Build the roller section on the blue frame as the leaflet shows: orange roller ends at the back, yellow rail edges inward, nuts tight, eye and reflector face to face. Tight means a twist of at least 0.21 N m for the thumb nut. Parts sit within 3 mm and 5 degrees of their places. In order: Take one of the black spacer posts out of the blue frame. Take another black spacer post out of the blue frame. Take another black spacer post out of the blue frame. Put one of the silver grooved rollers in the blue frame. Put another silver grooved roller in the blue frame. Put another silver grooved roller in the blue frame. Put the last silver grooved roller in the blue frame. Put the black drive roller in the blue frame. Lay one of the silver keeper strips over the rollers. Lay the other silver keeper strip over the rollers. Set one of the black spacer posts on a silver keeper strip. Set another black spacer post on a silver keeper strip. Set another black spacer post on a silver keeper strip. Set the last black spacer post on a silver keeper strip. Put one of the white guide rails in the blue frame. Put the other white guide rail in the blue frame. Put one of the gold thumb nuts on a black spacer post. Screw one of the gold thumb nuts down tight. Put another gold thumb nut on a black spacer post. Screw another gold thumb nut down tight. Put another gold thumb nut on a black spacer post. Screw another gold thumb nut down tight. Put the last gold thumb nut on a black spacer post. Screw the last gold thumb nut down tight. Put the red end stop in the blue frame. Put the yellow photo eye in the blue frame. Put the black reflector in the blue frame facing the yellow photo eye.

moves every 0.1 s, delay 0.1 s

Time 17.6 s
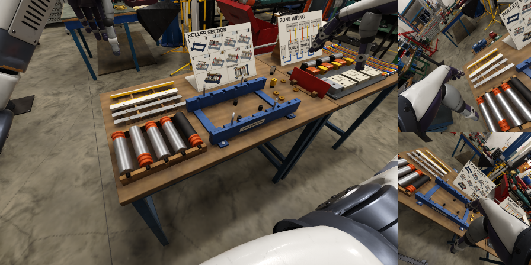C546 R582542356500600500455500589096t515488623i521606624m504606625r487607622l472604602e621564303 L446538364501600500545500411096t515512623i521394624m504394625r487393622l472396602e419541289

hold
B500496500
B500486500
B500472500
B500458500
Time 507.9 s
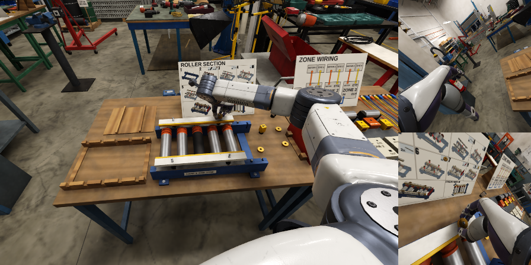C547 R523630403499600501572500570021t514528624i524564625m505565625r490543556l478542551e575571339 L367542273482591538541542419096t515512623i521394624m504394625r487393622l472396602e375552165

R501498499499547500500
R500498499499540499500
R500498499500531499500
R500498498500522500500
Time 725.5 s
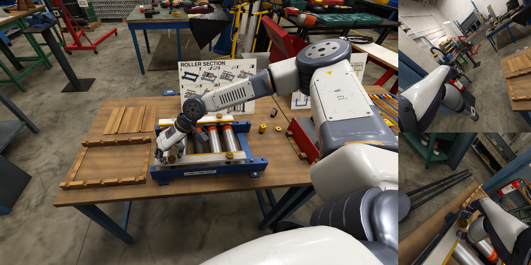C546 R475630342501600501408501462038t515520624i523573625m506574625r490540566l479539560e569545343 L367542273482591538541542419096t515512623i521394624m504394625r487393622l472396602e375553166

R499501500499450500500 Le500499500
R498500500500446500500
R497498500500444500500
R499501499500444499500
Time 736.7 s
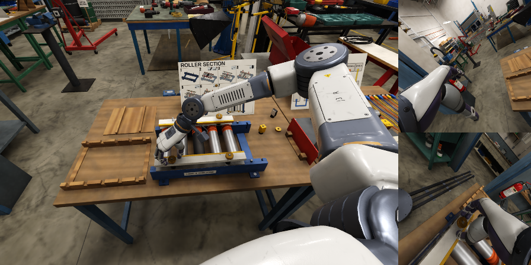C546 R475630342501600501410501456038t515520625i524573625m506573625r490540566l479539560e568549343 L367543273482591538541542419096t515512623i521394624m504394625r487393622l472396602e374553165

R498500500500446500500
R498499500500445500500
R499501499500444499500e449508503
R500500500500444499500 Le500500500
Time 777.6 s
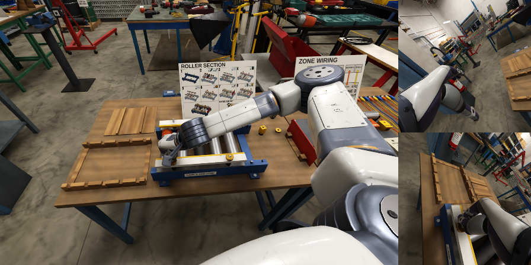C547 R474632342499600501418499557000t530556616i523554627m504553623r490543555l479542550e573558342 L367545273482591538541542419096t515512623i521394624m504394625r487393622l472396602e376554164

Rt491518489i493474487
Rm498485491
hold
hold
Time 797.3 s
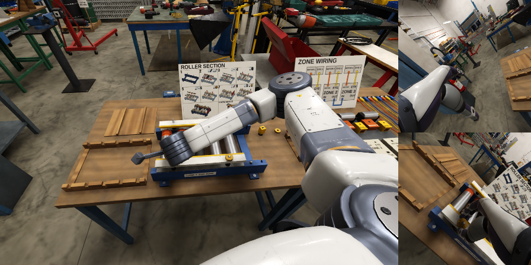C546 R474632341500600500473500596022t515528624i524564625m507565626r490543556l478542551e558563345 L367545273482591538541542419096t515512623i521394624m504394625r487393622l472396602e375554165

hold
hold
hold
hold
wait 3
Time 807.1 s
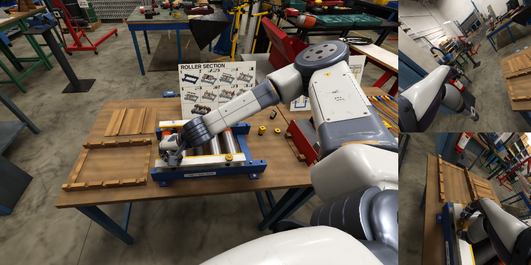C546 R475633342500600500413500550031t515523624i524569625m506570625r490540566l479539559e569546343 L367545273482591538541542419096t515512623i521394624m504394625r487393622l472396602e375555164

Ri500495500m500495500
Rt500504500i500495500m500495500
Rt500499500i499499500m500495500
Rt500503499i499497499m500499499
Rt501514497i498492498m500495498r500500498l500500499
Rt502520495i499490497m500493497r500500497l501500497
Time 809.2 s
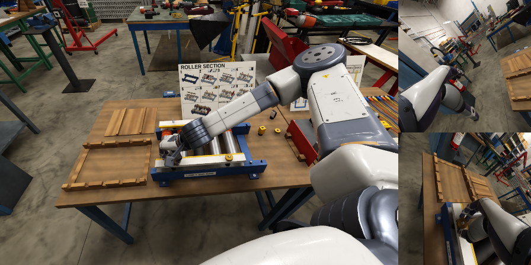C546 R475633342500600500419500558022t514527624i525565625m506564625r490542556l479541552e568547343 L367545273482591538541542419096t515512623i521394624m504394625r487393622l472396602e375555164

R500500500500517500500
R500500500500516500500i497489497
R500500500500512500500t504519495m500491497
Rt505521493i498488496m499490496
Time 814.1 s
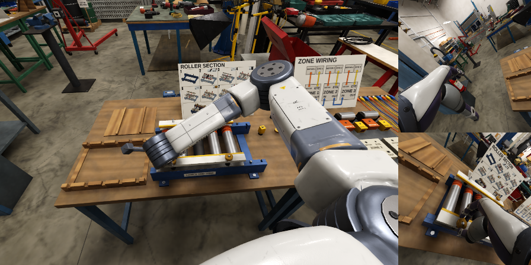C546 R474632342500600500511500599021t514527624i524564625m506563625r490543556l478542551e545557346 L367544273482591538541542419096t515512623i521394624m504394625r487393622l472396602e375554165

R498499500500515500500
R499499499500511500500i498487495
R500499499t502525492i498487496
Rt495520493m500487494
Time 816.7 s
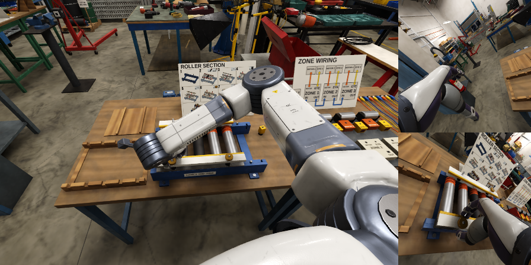C546 R474632341500600500528500596039t515520624i523574626m507574625r490541565l478540559e541560345 L367545273482591538541542419096t515512623i521394624m504394625r487393622l472396602e375554165

R499500495
R499500495
R498500495
R498500495i501498500m499497500
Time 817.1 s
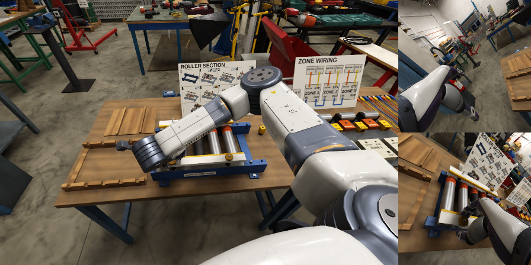C547 R474632339500600501528500596040t515520624i523575626m507576625r490540566l479539559e540561345 L367545273482591538541542419096t515512623i521394624m504394625r487393622l472396602e375554165

R498500495
Ri500496499m499494499
Ri499495499m500493499
R499501496i499494499m500492499
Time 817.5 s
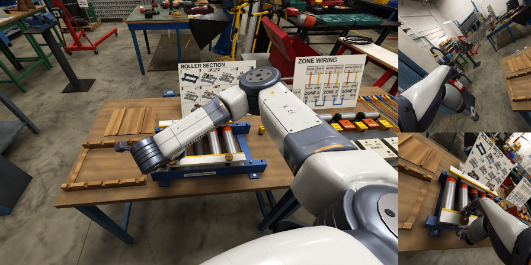C547 R473632338500600501528499596042t515520624i524576626m506578626r490540566l479539559e539561345 L367545273482591538541542419096t515512623i521394624m504394625r487393622l472396602e375554164

Rm500491498
Ri499493499m500490498
hold
Ri499492499m500489498
Rm501488497
hold
Ri499492499m500488497
R498500495499500500500m500487497
R497500495499506500500i498492498
R497500495499513500500i498492498m500487496e488504498
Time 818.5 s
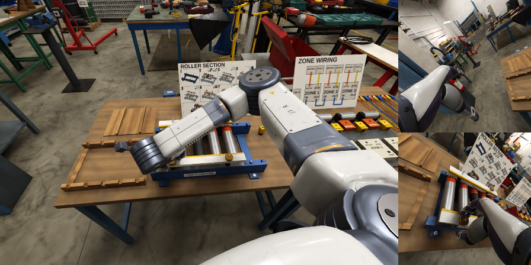C547 R473632339500600501528499596040t515520624i525575626m506576626r490540566l479539559e539561345 L367544273482591538541542419096t515512623i521394624m504394625r487393622l472396602e375554164

R496500494499518500500
R496500494499519500500m499486496e483502497
R497500494499514500500i498493499
R498500493i498493499m499485496
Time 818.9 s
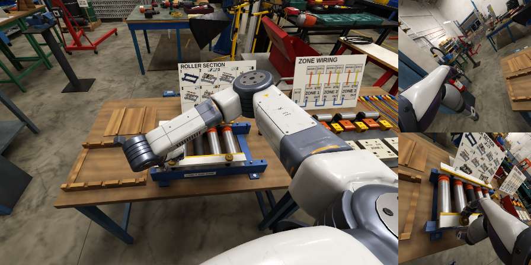C547 R473632339500600501548500588040t515520624i524573625m507577626r490540566l479539559e534563344 L367545273482591538541542419096t515512623i521394624m504394625r487393622l472396602e375554164

Rm499484495
hold
Rm499483495
hold
Rm499483495
Ri498494499m499482494
hold
Ri499495499m499481494
R498500492499503500500e495498500
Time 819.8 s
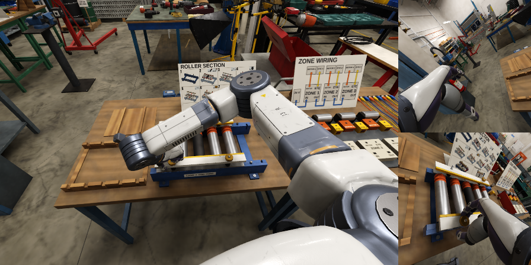C547 R472633339500600501553499585039t515520624i523573625m507576625r490540566l479539559e533563343 L367545273482591538541542419096t515512623i521394624m504394625r487393622l472396602e375554164

R498500493499510500500m499481494e489494499
R497500494499516500500m499480494e485492498
R497500495499520500500i498496500m498480494e483490497
R497500494499518500500m498479494e485492497
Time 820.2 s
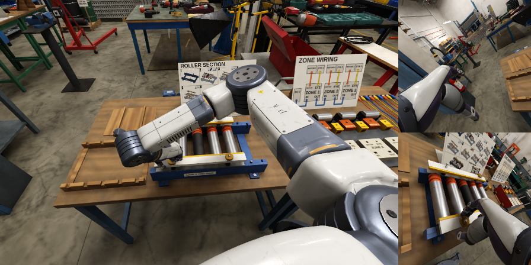C547 R472632340500600501564499576038t515520624i524571625m507576625r490540566l479539559e530559343 L367544273482591538541542419096t515512623i521394624m504394625r487393622l472396602e375554164

R497500493499511500500
R497500493499505500500i499497499
Ri499498500m500480493
hold
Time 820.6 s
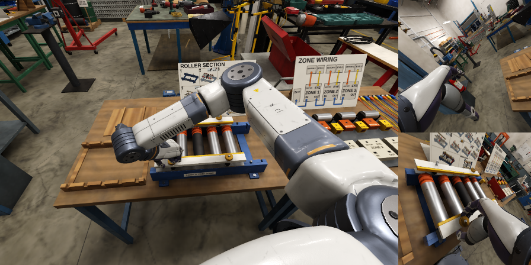C547 R472632340500600501574499567037t515520624i523572625m506574626r490540566l479539559e527557343 L367544273482591538541542419096t515512623i521394624m504394625r487393622l472396602e374554164

Ri500499500m499480493
hold
hold
Rm499480492
Ri500499499
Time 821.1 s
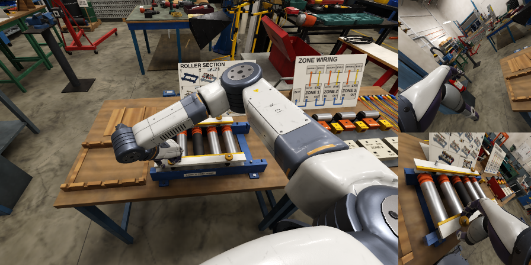C547 R472632340500600501574499567038t515520624i524573626m505574626r490540566l479539559e526558343 L367544273482591538541542419096t515512623i521394624m504394625r487393622l472396602e374554164

hold
R497500495
R499499497e500493500
R501499499500498501500m501482493e501488501 Le501499499
R501498500500497501500i499499500
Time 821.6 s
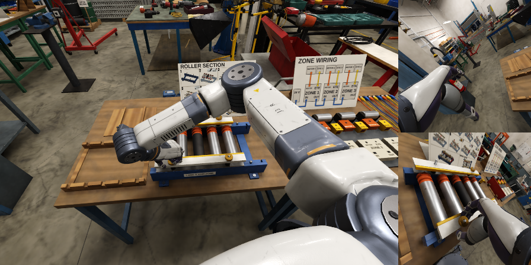C547 R473633340501600500574499567037t515520624i524573625m505571624r490540566l479539559e527558343 L367545273482591538541542419096t515512623i521394624m504394625r487393622l472396602e375554164

R501499500500492500500i500500501m501485494e503489501
R499498500499486500500i500501501m500488496
R499499499500481500500i500501500m499490496
R498499498500479500500i500501500m499492497
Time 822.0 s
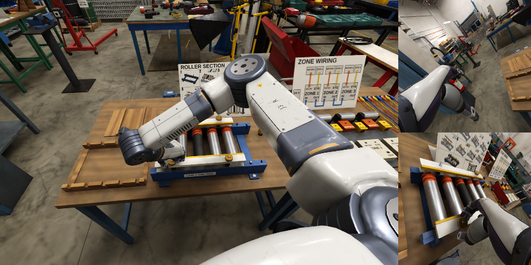C547 R474633341500600500567500574034t515520624i523572626m507566623r490540566l479539559e529554344 L367545273482591538541542419096t515512623i521394624m504394625r487393622l472396602e375555164

R497499498500479500500m500495498
R497499499500479500500m500496498
R498499500500479501500m501498499
R498499500500479501500m501499499
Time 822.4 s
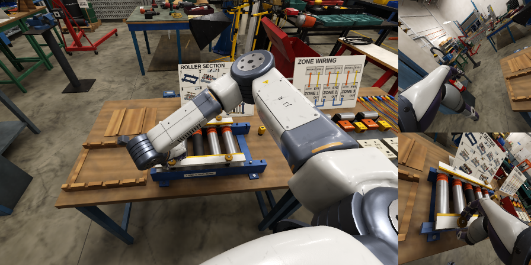C547 R474634341501600500541500591034t515520624i523574626m506566623r490540566l479539559e532551345 L367545273482591538541542419096t515512623i521394624m504394625r487393622l472396602e375555164

R498499499500481501500m501500500
R498499497500484500500m501501500
R498499496500488500500m500502501
R498499495500493500500m500502501
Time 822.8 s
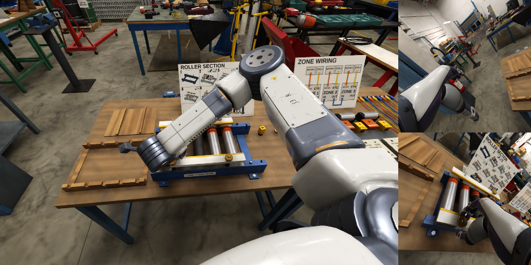C547 R475633340500600500520500598035t515520624i523574626m506568624r490540566l479539559e537549345 L367545273482591538541542419096t515512623i521394624m504394625r487393622l472396602e375555164

R498500493m500502501
R498500492
R497501492
R497501492i500495499
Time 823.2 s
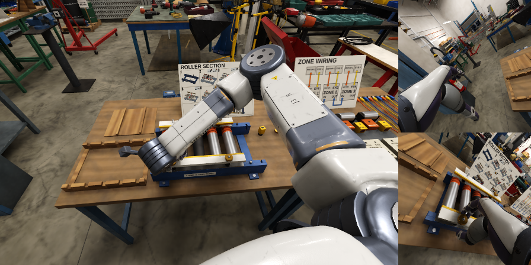C547 R475633338500600501515499599041t515520624i524578626m506575626r490540566l479539559e538549345 L367545273482591538541542419096t515512623i521394624m504394625r487393622l472396602e375555164

R497500493i500493499
R497500493i500491499
Ri499489499m501494499
Ri499488498m501493498
Ri498487498m501492498
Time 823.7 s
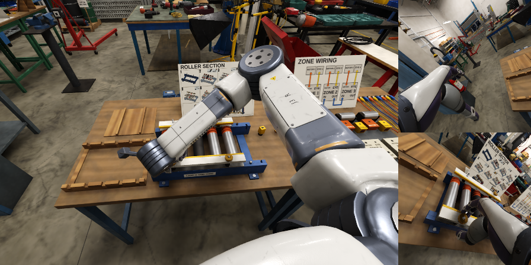C547 R474633337500600501515499599043t515520624i525580626m506577626r490540566l479539559e537549345 L367545273482591538541542419096t515512623i521394624m504394625r487393622l472396602e375555164

Ri498486498
Ri498485498m500491498
Ri498484497m500491498
Ri498483497m500490498
Ri498482497
Ri498482497m501490498
R497500492i498481497
Rm501490498
R496500491499506501500i497481496m500490498
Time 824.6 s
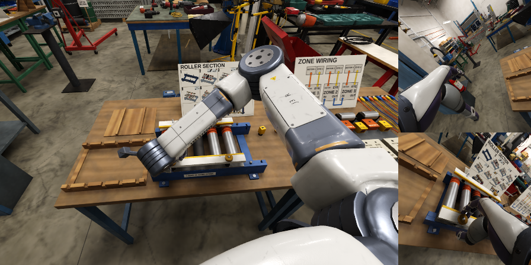C547 R474633338500600501516499599041t515520624i525577626m507575625r490540566l479539559e537549344 L367545273482591538541542419096t515512623i521394624m504394625r487393622l472396602e375555164

R494500492499515501500i497480496
R492500492499526500500
R491500493499534500500i498480495e474515495
R491500494499539500500m500489497 Le499502501
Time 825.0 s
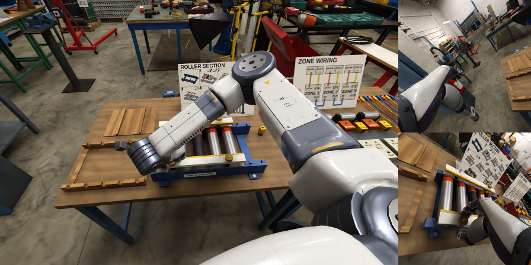C547 R473633338500600501540499592040t515520624i524575626m506575626r490540566l479539559e533552344 L367545273482591538541542419096t515512623i521394624m504394625r487393622l472396602e375555163

R491500494499538500500i497481495e475510494
R493500493499525500500
Ri496484496m500486497
Rm500485496
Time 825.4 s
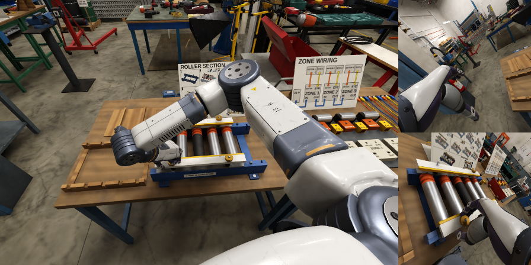C547 R472633339501600501574499567039t515520624i525571625m507577626r490540566l479539559e525556342 L367545273482591538541542419096t515512623i521394624m504394625r487393622l472396602e375555163

Ri496486496m499484495
hold
Ri496486496m499483495
Ri497487496m499483495
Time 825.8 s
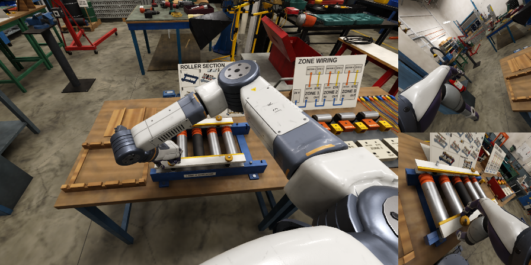C547 R471633339500600501574499567039t515520624i524571625m507577626r490540566l479539559e525556342 L367545273482591538541542419096t515512623i521394624m504394625r487393622l472396602e375555163

Ri497487497m499482495
Ri497488497
Rm500481494
R498499491i497489497
R500499496m500480494
R502495500t500499501i497490498m499481494
R504487502i497492498
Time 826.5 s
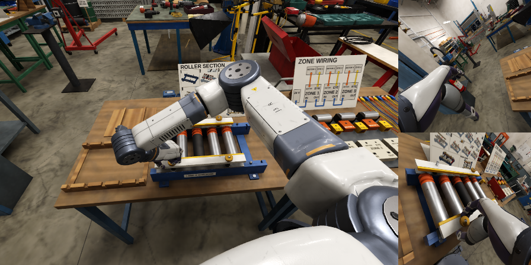C547 R472633340500600501574499567038t515520624i524571625m507576626r490540566l479539559e526556342 L367545273482591538541542419096t515512623i521394624m504394625r487393622l472396602e375555163

R511480505499499501500t500499500i498496499e516484504
R522478510500496501500i499499500m499490496 Le499501501
R536483518500494500500i502508502m500505502
R545488523500492500500i503510502m500514505e552484504
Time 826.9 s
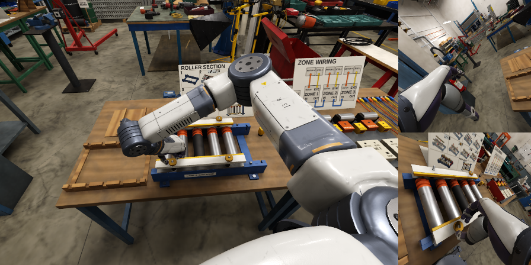C546 R477628344500600500573500569027t515519624i520564623m506559620r490540566l479539559e533552345 L367546273482591538541542419096t515512623i521394624m504394625r487393622l472396602e376555165

R548488526500491500500i503508501m501514504
R549490524500490500500
R548490523500490499500m500504501
R547492524500490499500i500501500e558490489
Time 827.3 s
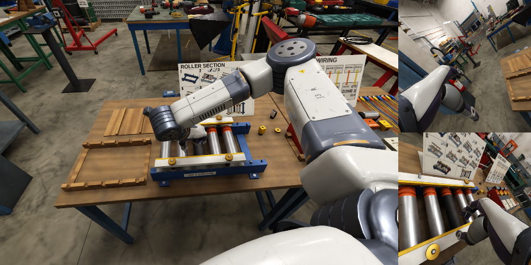C547 R495622353499600500564500577039t515519624i524574625m506573625r490540566l479539559e555545345 L367545273482591538541542419096t515512623i521394624m504394625r487393622l472396602e375555165

R547495526500490499500
R548497526500490499500
R549499526500489499500
R548500528500488499500e553503474
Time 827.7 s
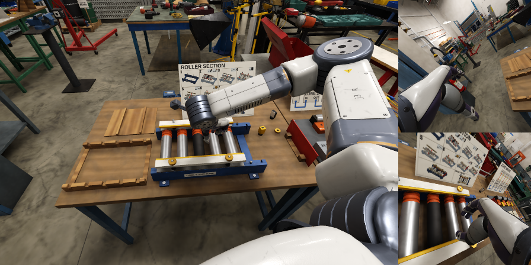C546 R514620363501600500552500585040t515519624i524574625m506575626r490540566l479539559e578543340 L367545273482591538541542419096t515512623i521394624m504394625r487393622l472396602e375555165

R547502528500488499500
R547503526500489499500e548513469
R549503525500489499500
R549504526500488498500
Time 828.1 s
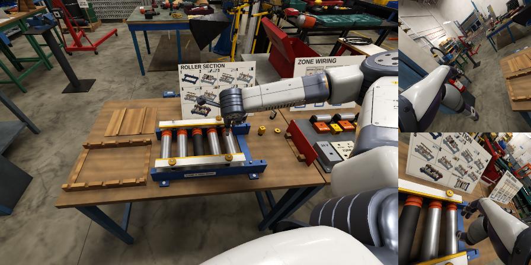C546 R533621373502600499538500593040t515519624i524574625m506575626r490540566l479539559e599546329 L367546273482591538541542419096t515512623i521394624m504394625r487393622l472396602e375555165

R548504527500488498500
R548503530500488499500
R548502530501488499500
R548501528501488499500
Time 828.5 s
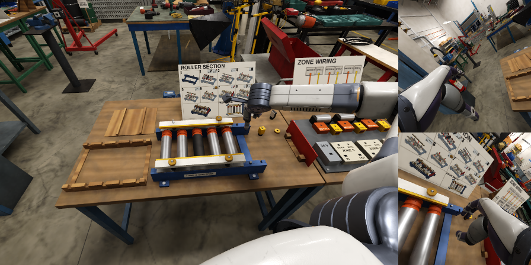C546 R552623384504600499522500598040t515519624i524574625m506575626r490540566l479539559e612551316 L367546273482591538541542419096t515512623i521394624m504394625r487393622l472396602e375555164

R548502526500489499500
R548504526500489499500
R547508526500489498500e507507489
R546512524500489498500
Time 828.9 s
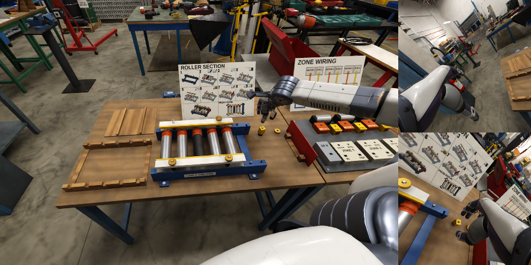C546 R571624395506600499506500600040t515519624i524574625m506575626r490540566l479539559e618553308 L367546273482591538541542419096t515512623i521394624m504394625r487393622l472396602e375555164

R543518522500489497500
R541526520500490497500
R539535518500491497500
R536539517500493497500
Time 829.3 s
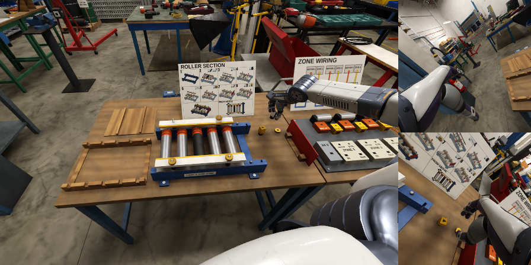C546 R587628403508600500493501600040t515519624i524574625m506575626r490540566l479539559e618554308 L367545273482591538541542419096t515512623i521394624m504394625r487393622l472396602e375555165

R530541514500495497500
R521542509501497498500
R513539504501498499500
R508532501
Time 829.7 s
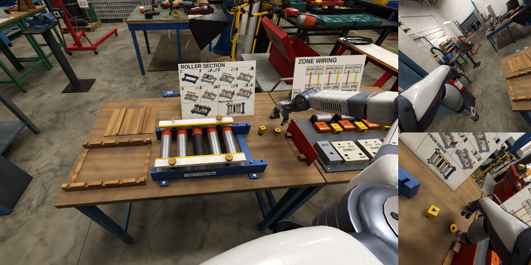C547 R600643409512599500484502599040t515519624i524575625m506575626r490540566l479539559e613556315 L367545273482591538541542419096t515512623i521394624m504394625r487393622l472396602e375555165

R506523501
R505515500
R503509500
hold
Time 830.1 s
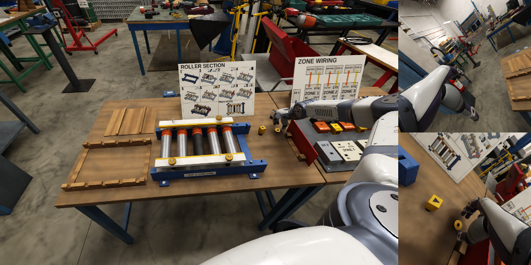C546 R604656410512599501483501599040t515519624i524575625m506575626r490540566l479539559e609560319 L367545273482591538541542419096t515512623i521394624m504394625r487393622l472396602e375555165

hold
hold
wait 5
R500502500
R501505500t500501500m500499499
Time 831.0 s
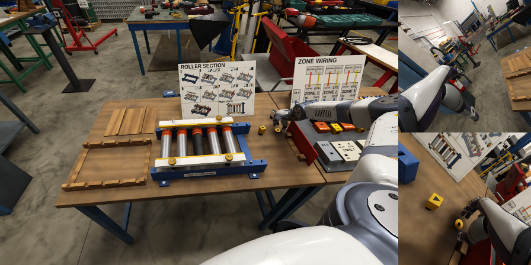C546 R604657410512599501483501599040t515519624i524575625m506575626r490540566l479539559e609561320 L367545273482591538541542419096t515512623i521394624m504394625r487393622l472396602e375555165

R501508499i500499500
R501509499i500499500m500499500
R500508499
R500507500
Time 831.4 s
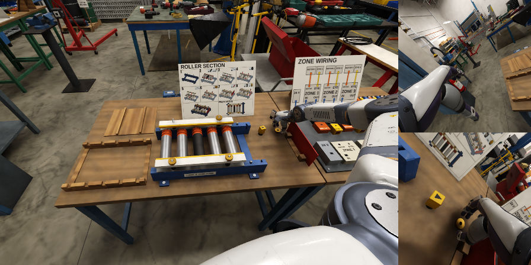C546 R605659410512599501483501599039t515520624i524574625m506574625r490540566l479539559e608562320 L367545273482591538541542419096t515512623i521394624m504394625r487393622l472396602e375555165

R500505500500500501500
R500504500
hold
hold
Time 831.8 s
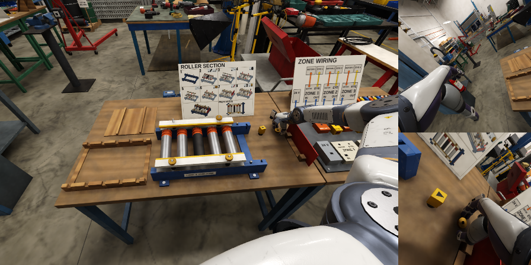C546 R605662410512599501483501599038t515520624i524574625m506573625r490540566l479539559e607564321 L367545273482591538541542419096t515512623i521394624m504394625r487393622l472396602e375555165

hold
Rt500504500i500496500m500495500
hold
Rt500504500i500496500m500495500
Rt500504500i500496500m500495500
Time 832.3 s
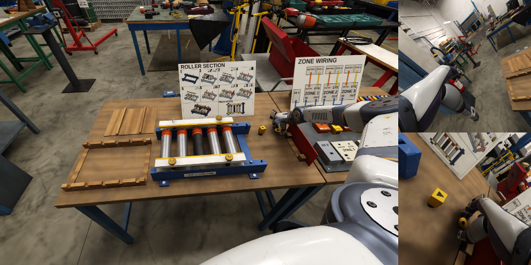C546 R605662410512599501483501599031t515523624i524570625m506569625r490540566l479539559e607564321 L367545273482591538541542419096t515512623i521394624m504394625r487393622l472396602e375555165

Ri500496500m500495500
Rt500503500i500496500m500495500
Rt500499500i500495500m501500500
Ri501500500m500499499
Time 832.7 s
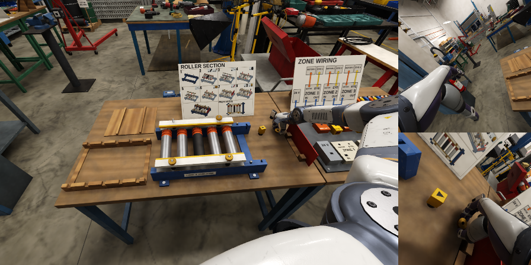C546 R605662410512599501483501599026t515525624i524566625m506565626r490540566l479539559e607564321 L367545273482591538541542419096t515512623i521394624m504394625r487393622l472396602e375555165

Rt500505499i500499499m500497498
Rt501510498i499498499m500495498r500500497l500500498
Rt500506499i499498500m500497500
Rt500506499i499498500r500500497l501500497
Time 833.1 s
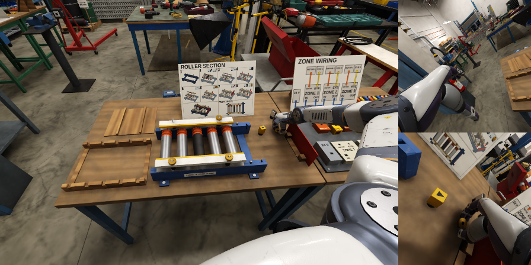C546 R605662410512599501483501599024t516526624i524566625m506565625r490540564l479539558e607564321 L367545273482591538541542419096t515512623i521394624m504394625r487393622l472396602e375555165

Rt500507499i500497499m500496499r500500497
Ri500496499r500500497l501501498
Rr500500497l500500498
Ri499497499r500500497l500500498e503503498 Le497506504
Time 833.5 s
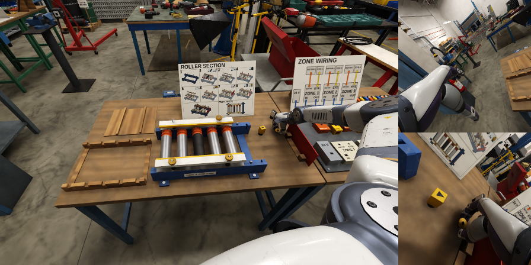C546 R605662410512599501483501599024t515526624i524565625m506565626r490540561l479540556e607564321 L367545273482591538541542419096t515512623i521394624m504394625r487393622l472396602e375555165

R499497500
R499493500r500501498l500501498
R499485501t500508498r500501498
R497479500l500501498
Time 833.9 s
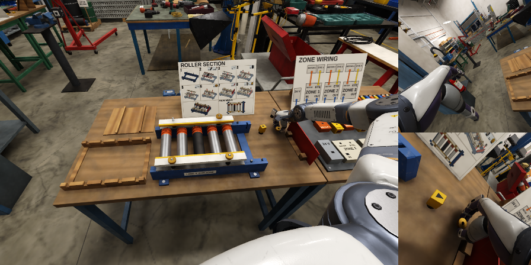C547 R604658410512599501483501599024t515526624i523565625m506564625r490541558l479540553e608562320 L367543273482591538541542419096t515512623i521394624m504394625r487393622l472396602e374554166

R494470498500499500500t500509498m500495498r500501498
R490463495499498500500t500510498i500496499l500501499
R485456493499496500500i500495499m499494498r499501499l500501499
R479452492500495500500r499501499
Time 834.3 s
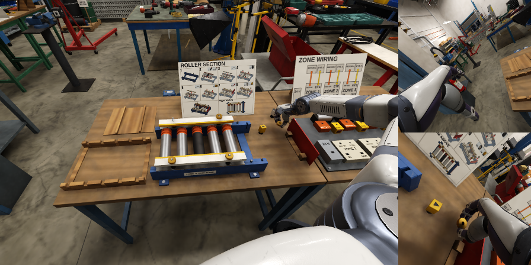C547 R602648409512599501482501598024t515526624i524566625m507564625r490542557l479541552e613558315 L367543273482591538541542419096t515512623i521394624m504394625r487393622l472396602e374554166

R472455490500493500500
R464461488500491500500t501511497i499496499
R457467484499488501500
R454472482499487501500
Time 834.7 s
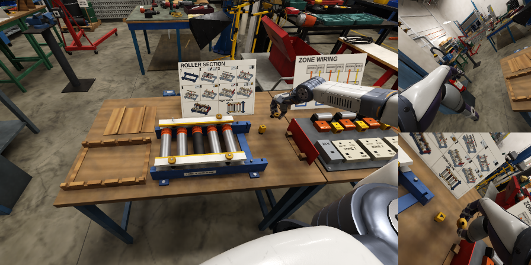C546 R590629405512599502471501596023t515526624i524565625m506564625r490542556l478541551e618555308 L367543273482591538541542419096t515512623i521394624m504394625r487393622l472396602e374554166

R452477483500486501500
R450482486500485501500
R448487489499484501500
R446490492499483501500
